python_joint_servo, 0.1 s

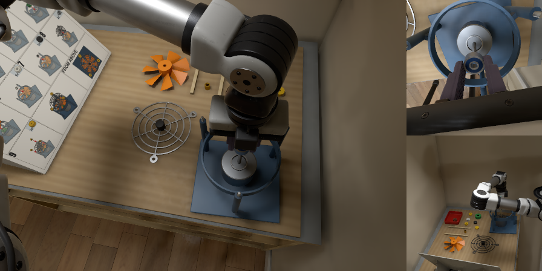R joints -13 106 89 128 77 81 -109, 466 -296 177, 0 0 -100, -11 -99 0, 29. Torso joints 669. Base. Camera 274 -255 605, 44 7 -90, 2 -100 -6
arm.servo_j([-0.219, 1.852, 1.556, 2.242, 1.339, 1.413, -1.898])
arm.gripper.move(0.029)
torso.move(0.669)
base.move(0.000, 0.000, 0.000)

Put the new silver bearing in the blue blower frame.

arm.servo_j([-0.215, 1.846, 1.572, 2.245, 1.354, 1.404, -1.903])
arm.gripper.move(0.001)
